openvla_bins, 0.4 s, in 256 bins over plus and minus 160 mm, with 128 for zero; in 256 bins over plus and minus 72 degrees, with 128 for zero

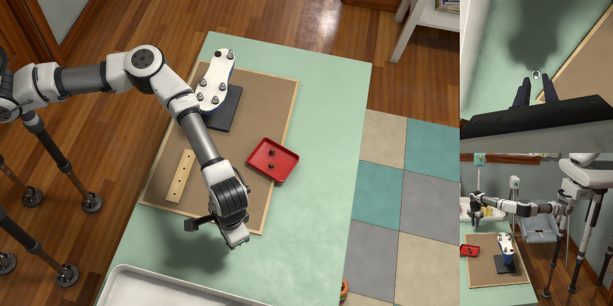R -4 204 1042, -1 52 86, -49 -75 45, 24. Camera 1051, 0 -51 -86

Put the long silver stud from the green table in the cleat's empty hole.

129 137 142 128 128 128 56
